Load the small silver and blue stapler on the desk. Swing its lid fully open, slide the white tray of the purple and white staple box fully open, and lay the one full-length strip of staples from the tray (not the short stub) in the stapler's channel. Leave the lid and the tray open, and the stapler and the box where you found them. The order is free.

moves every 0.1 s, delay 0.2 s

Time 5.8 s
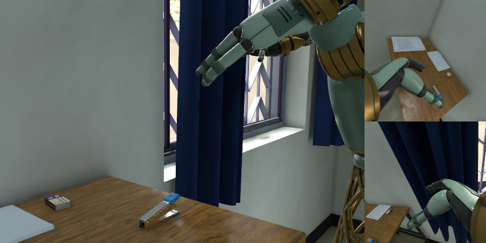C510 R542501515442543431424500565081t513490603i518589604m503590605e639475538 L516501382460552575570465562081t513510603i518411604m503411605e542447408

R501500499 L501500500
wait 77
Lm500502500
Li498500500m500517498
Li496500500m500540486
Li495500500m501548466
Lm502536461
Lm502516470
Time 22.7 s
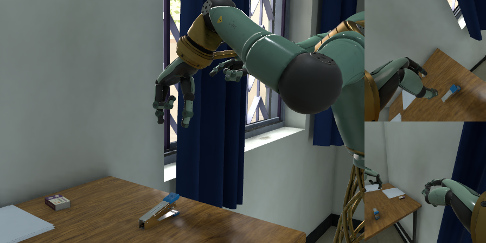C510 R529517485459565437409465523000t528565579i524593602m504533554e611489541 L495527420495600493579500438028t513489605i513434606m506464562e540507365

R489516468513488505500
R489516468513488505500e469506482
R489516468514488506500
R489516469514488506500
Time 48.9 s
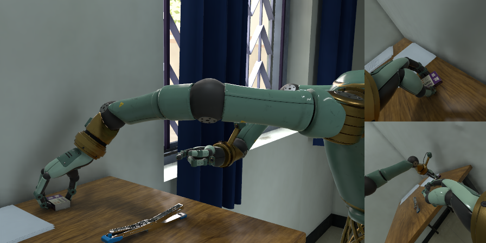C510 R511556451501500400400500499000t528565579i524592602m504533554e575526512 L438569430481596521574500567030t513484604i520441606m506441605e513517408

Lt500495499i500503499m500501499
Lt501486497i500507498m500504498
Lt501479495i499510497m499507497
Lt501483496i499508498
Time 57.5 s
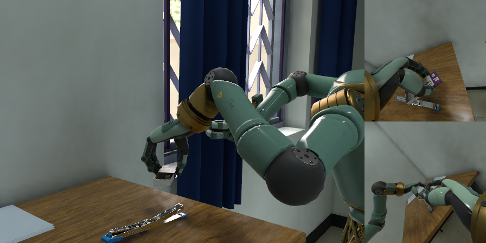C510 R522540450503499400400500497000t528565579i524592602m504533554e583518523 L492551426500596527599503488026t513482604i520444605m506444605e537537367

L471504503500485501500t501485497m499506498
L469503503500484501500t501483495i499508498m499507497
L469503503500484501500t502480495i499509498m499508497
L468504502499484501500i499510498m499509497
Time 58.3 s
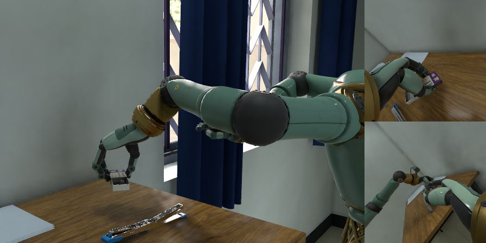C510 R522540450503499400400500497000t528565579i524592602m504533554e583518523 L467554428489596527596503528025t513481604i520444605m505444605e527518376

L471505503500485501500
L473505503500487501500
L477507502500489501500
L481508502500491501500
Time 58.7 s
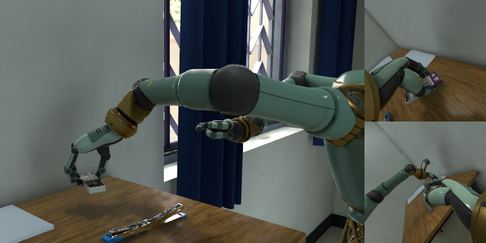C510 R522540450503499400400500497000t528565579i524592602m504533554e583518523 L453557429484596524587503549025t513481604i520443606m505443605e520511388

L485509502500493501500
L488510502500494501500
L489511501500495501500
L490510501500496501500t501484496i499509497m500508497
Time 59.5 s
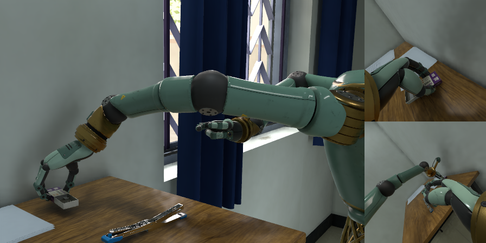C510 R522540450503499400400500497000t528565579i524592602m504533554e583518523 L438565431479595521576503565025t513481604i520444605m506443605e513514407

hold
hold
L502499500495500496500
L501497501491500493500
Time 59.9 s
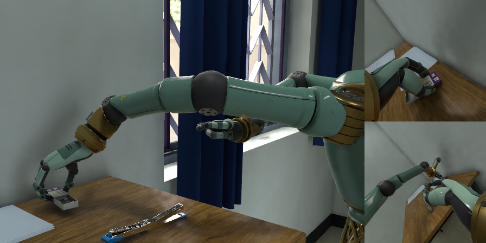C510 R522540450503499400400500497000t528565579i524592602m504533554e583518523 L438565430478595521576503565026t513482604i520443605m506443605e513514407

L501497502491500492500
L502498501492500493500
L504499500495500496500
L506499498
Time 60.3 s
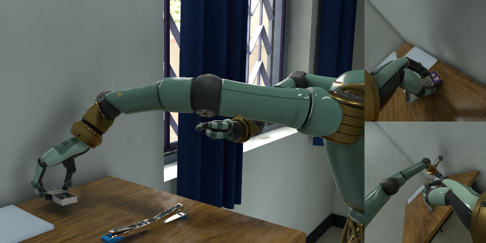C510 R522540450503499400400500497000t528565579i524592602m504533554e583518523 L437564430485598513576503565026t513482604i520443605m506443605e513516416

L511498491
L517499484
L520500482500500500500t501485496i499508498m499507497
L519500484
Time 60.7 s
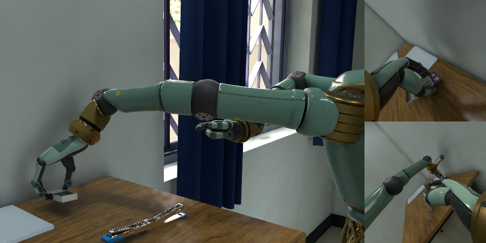C510 R522540450503499400400500497000t528565579i524592602m504533554e583518523 L438564430491599507576503565026t513482604i520443605m506443605e513517418

L513500490t501483496m499508497
Lt501481495i499510498
Lt501482496i499509498
Lt501486497i499507498m500506498
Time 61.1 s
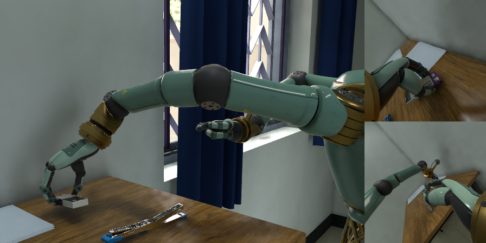C510 R522540450503499400400500497000t528565579i524592602m504533554e583518523 L444564423490599507576503565026t513482604i519444605m505444605e514511405

hold
hold
L504499499
hold
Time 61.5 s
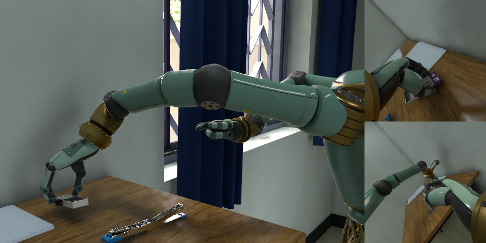C510 R522540450503499400400500497000t528565579i524592602m504533554e583518523 L444564423490599507576503565026t513482604i519444605m506444605e514511405

hold
hold
L497499506
L490498513
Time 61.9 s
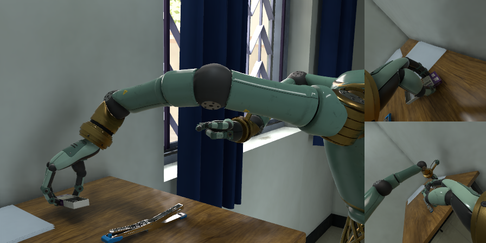C510 R522540450503499400400500497000t528565579i524592602m504533554e583518523 L445564423491599507576503565026t513482604i519444605m506444605e514511404

L488498517499500499500
L488499516t501484496
L494500511i499508498m499507497
hold
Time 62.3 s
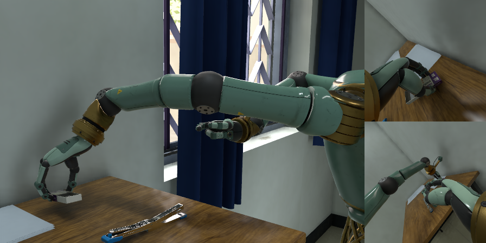C510 R522540450503499400400500497000t528565579i524592602m504533554e583518523 L440564427492599506576502565026t513482604i519444605m506444605e513514414

Lt501486497i500507499m500506498
L505498498500500501500
hold
hold
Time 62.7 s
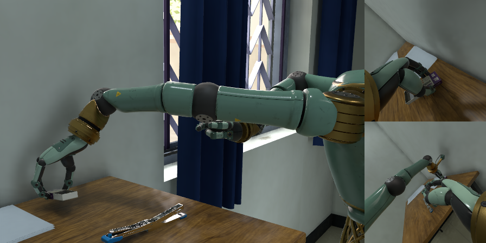C510 R522540450503499400400500497000t528565579i524592602m504533554e583518523 L438564430492599506576502565026t513482604i520443605m506444605e513520423

hold
L511499491
L518499483499500500500
L522500479499500499500
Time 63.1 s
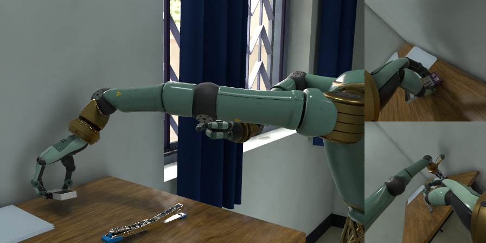C510 R522540450503499400400500497000t528565579i524592602m504533554e583518523 L437564431492599506576502565026t513482604i520444606m506443605e513520423

L522500481t502484496i499508497m499507497e502493470
L517500486t502482495i498509497m499508497
L509500494t502480495i498510497m499509497
Lt502483496i499508498m499507498
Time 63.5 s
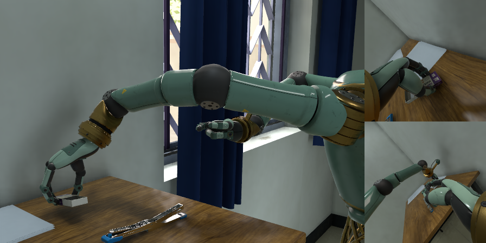C510 R522540450503499400400500497000t528565579i524592602m504533554e583518523 L445564422492600505576503565026t513482604i520444605m506443605e514511406

L503500501500500499500t501486497i499507498m500506498
L503499500500500499500
hold
L502499500
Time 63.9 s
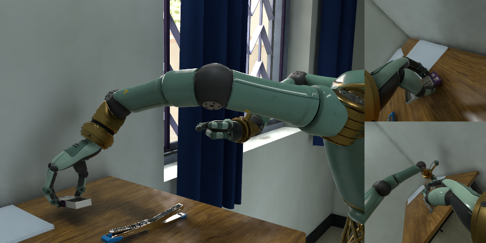C510 R522540450503499400400500497000t528565579i524592602m504533554e583518523 L446564421493600505576503565026t513481604i519443605m505443605e515511403

hold
hold
hold
L515499485
L525500474
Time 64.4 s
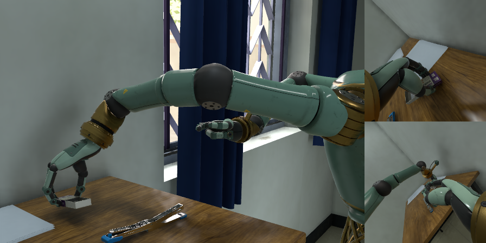C510 R522540450503499400400500497000t528565579i524592602m504533554e583518523 L446564421493600505576502565026t513482604i519444605m506443605e515511404

L520500480t501485496
Lt501483496i500508498m499508497
L503500500t501485496i500507498m499507497
Lt501486497m499506498
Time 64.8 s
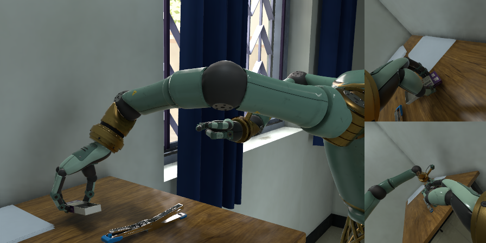C510 R522540450503499400400500497000t528565579i524592602m504533554e583518523 L452564414492600505576502565026t513482604i519443605m506443605e518510393

hold
hold
L503497498503500503500
L504496498507500506500
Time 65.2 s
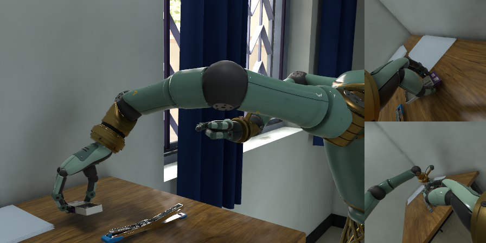C510 R522540450503499400400500497000t528565579i524592602m504533554e583518523 L452564415493600505576502565026t513482604i520444605m505443605e518510393

L504495498510500508500
L503494498511500509500
L503494499512500510500
L503496499512500510500
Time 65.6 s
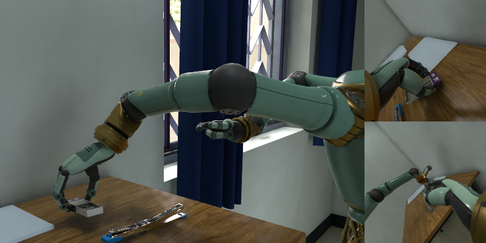C510 R522540450503499400400500497000t528565579i524592602m504533554e583518523 L453563414487599511576502565026t513482604i520444605m505443605e520511387

L503498499510500508500
L503499499507500506500
L503500500504500503500
hold
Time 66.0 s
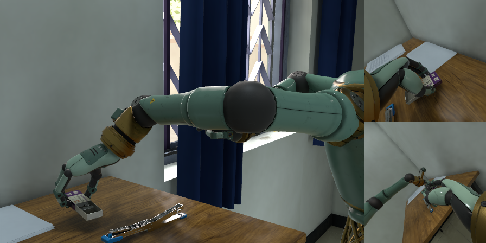C510 R522540450503499400400500497000t528565579i524592602m504533554e583518523 L453561414472591530576502565026t513482604i520444605m505443605e525517378

hold
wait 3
L501499500
hold
hold
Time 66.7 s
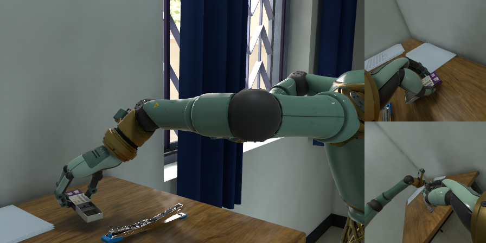C510 R522540450503499400400500497000t528565579i524592602m504533554e583518523 L453561414470589533576502565026t513482604i520444605m505443605e526518377

hold
L502499500501500501500
L500499502501500502500
L489499513
L480500524
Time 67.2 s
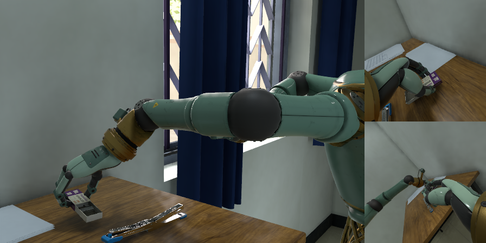C510 R522540450503499400400500497000t528565579i524592602m504533554e583518523 L453561414469589533576502565026t513482604i520444605m505443605e526518377

L486500521t501485496m500507497
Lt501483496i499508498m500508497
L502498500501500501500t501485496m500507497
Lt501486497i499507499m500506498
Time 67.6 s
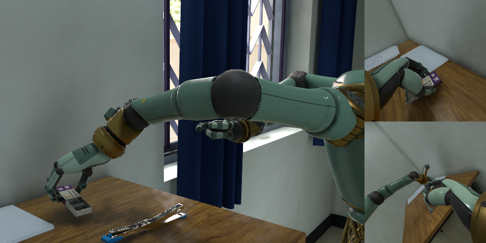C510 R522540450503499400400500497000t528565579i524592602m504533554e583518523 L446561422469589533576502565026t513482604i520444605m505443605e520512386

hold
hold
hold
hold
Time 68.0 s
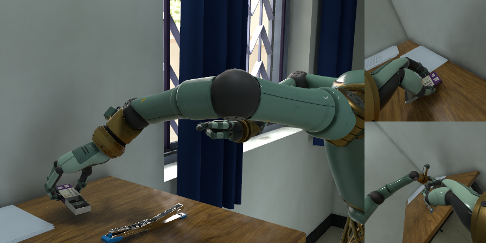C510 R522540450503499400400500497000t528565579i524592602m504533554e583518523 L446561422468588534576502565026t513482604i520443606m506443605e521513386

hold
L488499515e489497525
L477499529e482497545
L484500525t501485497i499508498e487501535
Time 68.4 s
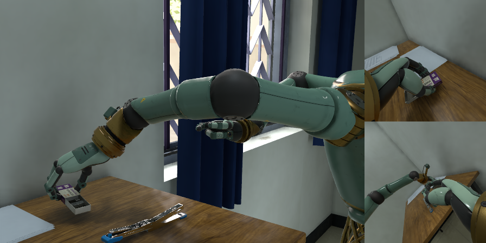C510 R522540450503499400400500497000t528565579i524592602m504533554e583518523 L446561422468588534576502565026t513482604i520443606m506443605e521513386

L496499510t502483496i499509497m499508497
Lt501485497i499508498m499507498
Lt501486497i499507498m499506498
L502499499
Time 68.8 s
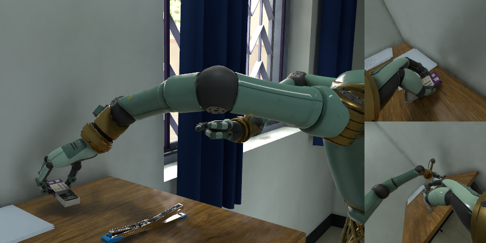C510 R522540451503499400400500497000t528565579i524592602m504533554e583518523 L439561431468589534576502565026t513482604i520444606m506443605e516512398

hold
hold
hold
hold
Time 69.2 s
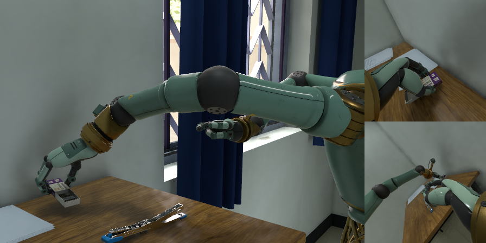C510 R522540450503499400400500497000t528565579i524592602m504533554e583518523 L439561430468588534576502565026t513482604i519444606m505443605e516512398

hold
L502501500498499498500t502478494i499511497m500510496
L502503501496499496500t503473491i499514496m500512495
L502505501495499495500t503472490
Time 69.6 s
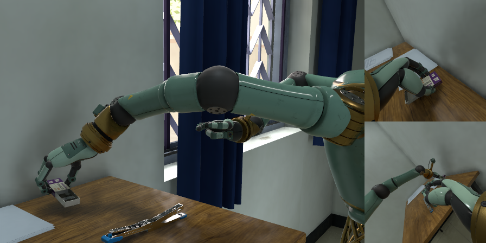C510 R522540450503499400400500497000t528565579i524592602m504533554e583518523 L439561430468589534575502566026t513482604i519444606m505444605e516512398

L501508501494499495500t503471490i498516495m499514495
L500509500494499495500
L501508500495499495500
L502507500
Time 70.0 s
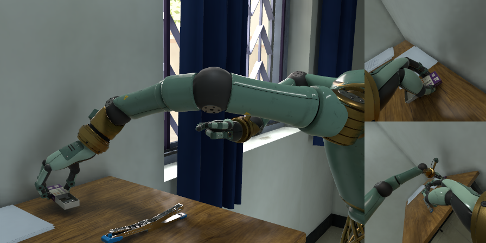C510 R522540450503499400400500497000t528565579i524592602m504533554e583518523 L438564430475593526575501567024t513481604i520444606m506444605e514512403

L503507500
L503505500
L503504500499500500500t502478494i499512497m499511496
Lt501492499i500504499m500504499
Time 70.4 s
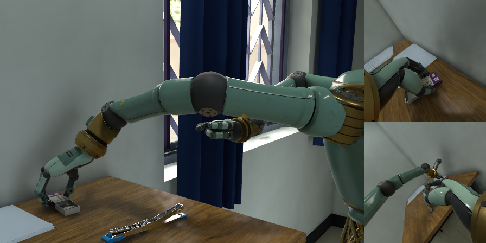C510 R522540450503499400400500497000t528565579i524592602m504533554e583518523 L438568431478595523574501567024t513481604i520444606m506444605e513514407

Lt500501500i500499500m500499500
Lt500502500i499498500m500498500
L502500499t500502499i499496500m500496500
Lt500503499i500496499m500495500
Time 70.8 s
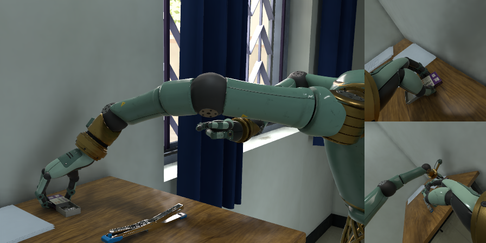C510 R522540450503499400400500497000t528565579i524592602m504533554e583518523 L438569431478595522574501567027t513483605i520444606m506444605e513515408

Lt500509499i500489499m500487500
Lt500507500m499486500
Lt500504500i500493500m499486500
Lm499491500
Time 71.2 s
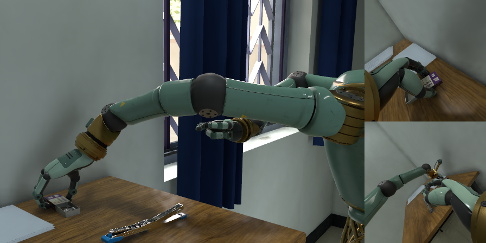C510 R522540450503499400400500497000t528565579i524592602m504533554e583518523 L438569430478595522574501567040t513489604i519436605m506437605e513515408

Lt500499500
hold
Lm500499501
Lm500501501
Lm500502501
Lm500503501
hold
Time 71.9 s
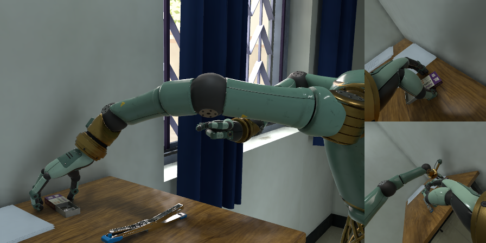C510 R522540450503499400400500497000t528565579i524592602m504533554e583518523 L438569430478595522574501567049t513490604i519431605m505427605e513515408

L503499500m500504500
L504493499500504500500m500504500
L506486497499508501500t500498500i501502500m500504499
L507486496497512502500t500495500i500502500
L507490496497514502500t501486499i500507500m500505499
L506495496497515501500t500498500i500501500m500501500
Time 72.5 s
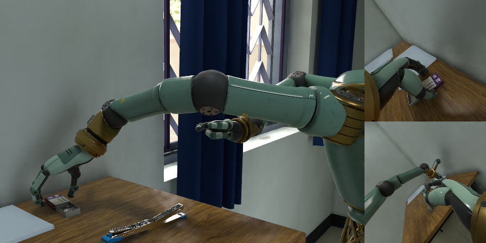C510 R522540450503499400400500497000t528565579i524592602m504533554e583518523 L439566430479595523578502563047t513490604i520432605m505431605e514513405

L505497496496517501500t501488498i500507499m500507499
L505498497496517502500t500501501i500502500m500502501
L506499497496517502500t500498501i500504501m500504501
L506499497496518501500i500503501m500504501
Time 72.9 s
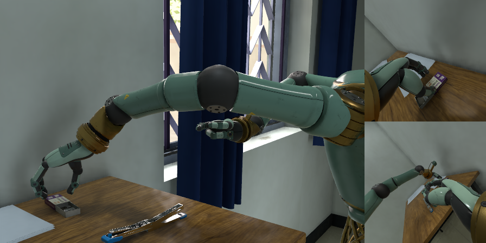C510 R522540450503499400400500497000t528565579i524592602m504533554e583518523 L440563428482596522590507543035t513482604i520436605m505434605e516511397

L505499497497518501500t500495499i500502499m500503499
L505499497497518502500t501481495i499509498m500509497
L506500497496518502500t500495500i500505500m500505500
L506499497496518502500i500503501
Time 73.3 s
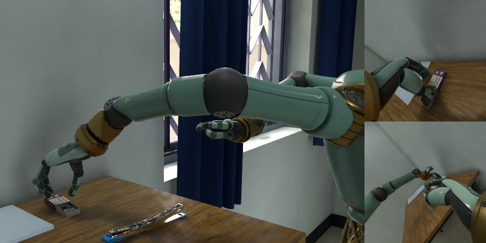C510 R522540450503499400400500497000t528565579i524592602m504533554e583518523 L442563427486597521598511517028t513480605i520441605m505440605e518513391

L505499497496518502500t499504502i501502501m500502501
L505499497496518502500t499500501i500504500m500504500
L506500497496518501500t500497500i500505500m500505500
L506500497496518502500m500504500
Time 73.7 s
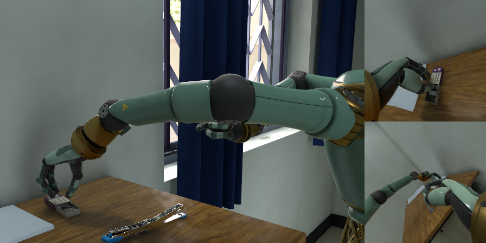C510 R522540450503499400400500497000t528565579i524592602m504533554e583518523 L443563425488598518598514489016t513474604i520445605m505445605e519515387

L506499497496518502500t501491498i500505499m500503499
L506499497496518502500t500499500i500501500m500501500
L506499497496518502500t501491497i499505498m500504498
L506499497495518502500t499503501i500499500m500500501
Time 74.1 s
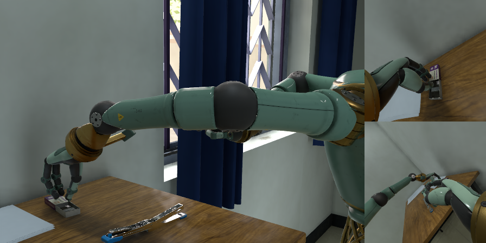C510 R522540450503499400400500497000t528565579i524592602m504533554e583518523 L444563424490598516593515465009t513471604i520450605m505449605e520517385

L507499498495518502500
L507499498496518502500
L506499498496517502500
L505500499497510501500
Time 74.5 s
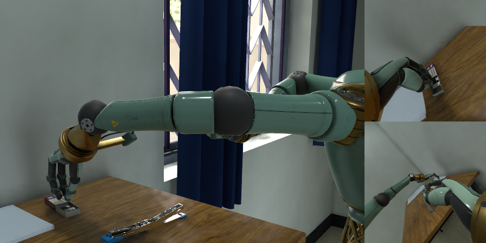C510 R522540450503499400400500497000t528565579i524592602m504533554e583518523 L446563422492599512577514438004t513468604i519452605m505451605e519519387

Lt500501500
hold
L503499500500500500500
hold
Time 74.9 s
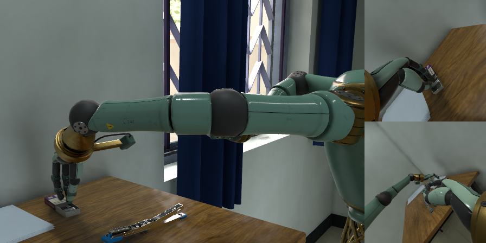C510 R522540450503499400400500497000t528565579i524592602m504533554e583518523 L446563422492599509566512426007t512470604i520451605m505450605e518520389

hold
L504499500
hold
L504501501
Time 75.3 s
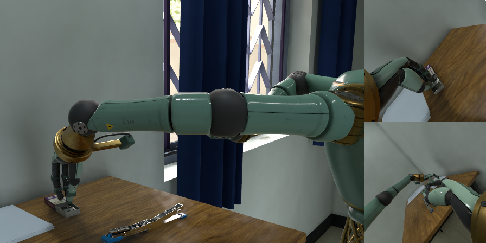C510 R522540450503499400400500497000t528565579i524592602m504533554e583518523 L446563422492599510566512426008t512471604i520451605m505450605e517520389

L504506502
L504509502
L504509501
L503506500
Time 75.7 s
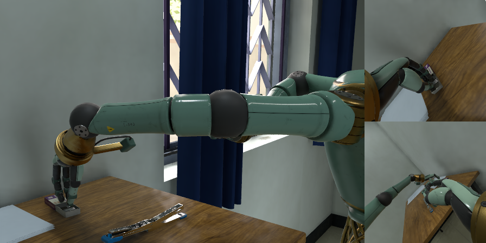C510 R522540450503499400400500497000t528565579i524592602m504533554e583518523 L447565422492599509566512426008t512471604i520451605m505450605e518520389

L503504500
L504502501
L504501501
Lt500502500i500497500m500498500
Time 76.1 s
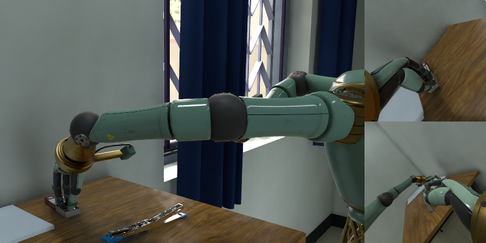C510 R522540450503499400400500497000t528565579i524592602m504533554e583518523 L447568422492599510566512426008t512471604i520451605m505450605e517521389

L503500501
L502500501m500498500
L502500501t500502500
L503501501t500503500m500497500
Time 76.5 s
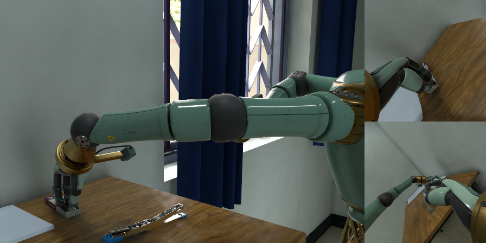C510 R522540450503499400400500497000t528565579i524592602m504533554e583518523 L447568422492599510566512426010t512472604i520449605m505450605e517521389

L503501501m500497501
Lm500496501
Lt501503501
Lt501504501m500495501
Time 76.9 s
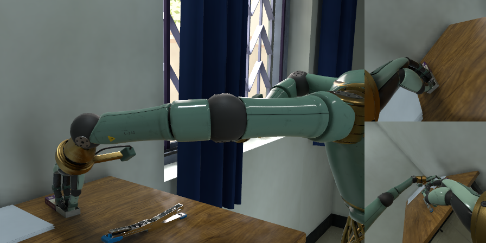C510 R522540450503499400400500497000t528565579i524592602m504533554e583518523 L446569422492599510566513426010t512472604i520448605m505450604e517522390

Lm501495502
Lt501504501m501494502
Lt501505502
L503501501t500498501i500504501m500502502
Lt500497500m500502501
Lt500495500i500505500m500503501
Lt500494500i500507500m500505500
Li500507499m500505500
